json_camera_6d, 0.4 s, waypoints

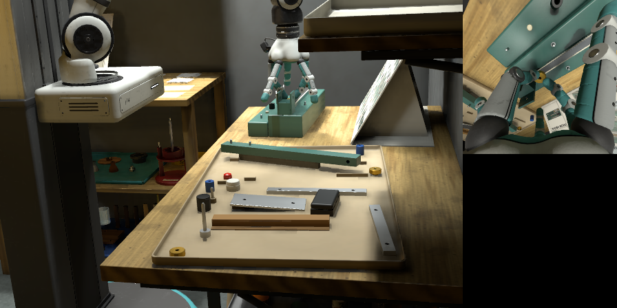R 154 -156 1679, 6 96 29, 94 4 -33, 64, tips 0 -14 147, 110 -36 132, 8 10 146, -55 75 144, -112 -36 130. Base. Camera 438, -6 -96 -29
{"arm": {"position": [0.154, -0.156, 1.679], "rotation": [0.330, -0.290, 0.898, 0.942, 0.037, -0.334], "gripper": 0.064, "thumb": [0.000, -0.014, 0.147], "index": [0.110, -0.036, 0.132], "middle": [0.008, 0.010, 0.146], "ring": [-0.055, 0.075, 0.144], "little": [-0.112, -0.036, 0.130]}, "base": [0.000, 0.000, 0.000]}

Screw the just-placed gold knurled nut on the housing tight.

{"arm": {"position": [0.154, -0.151, 1.680], "rotation": [0.922, -0.164, 0.351, 0.383, 0.237, -0.893], "gripper": 0.078, "thumb": [0.000, -0.013, 0.147], "index": [0.114, -0.037, 0.128], "middle": [0.007, 0.015, 0.149], "ring": [-0.066, 0.090, 0.133], "little": [-0.113, -0.036, 0.129]}, "base": [0.000, 0.000, 0.000]}
